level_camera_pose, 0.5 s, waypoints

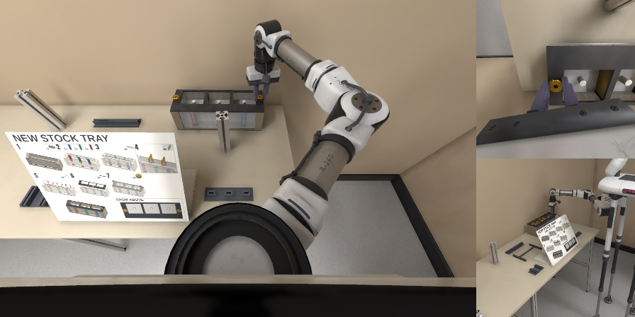R 88 481 601, 0 100 0, -98 0 -21, 24. Base. Head 0 57. Camera 610, 0 84 54, 100 0 0
R522620400500600500402500479024 B500500500 E500500

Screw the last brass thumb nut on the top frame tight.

R522620400500600500415500553000
